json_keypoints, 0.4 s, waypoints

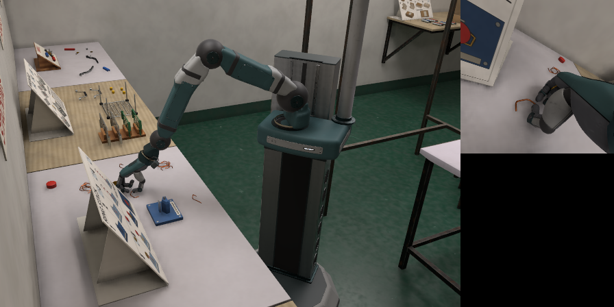R 428 -475 -5, 13 6 -99, 42 -91 0, 2, tips 18 34 106, 18 60 107, 7 43 74. Base. Camera 1541 435 916, -80 -37 -47, -42 91 2
{"arm": {"points": [412.7, -482.3, 113.8, 423.3, -465.2, -5.0, 432.6, -485.1, -5.0], "thumb": [17.8, 34.5, 106.0], "index": [18.5, 59.5, 107.3], "middle": [6.5, 43.3, 73.7]}, "base": [0.0, 0.0, 0.000]}

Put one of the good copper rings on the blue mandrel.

{"arm": {"points": [412.4, -482.9, 110.3, 423.0, -466.7, -8.6, 431.5, -484.8, -8.6], "thumb": [18.9, 44.1, 100.7], "index": [20.0, 48.8, 102.1], "middle": [6.5, 43.3, 71.2]}, "base": [0.0, 0.0, -0.001]}
